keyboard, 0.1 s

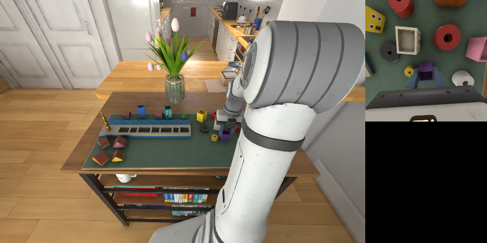R 197 508 483, 0 100 0, 100 0 -9, 35. Base. Head -15 42. Camera 553, 0 67 74, 100 0 0

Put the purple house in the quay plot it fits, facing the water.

> a1 r9 x10
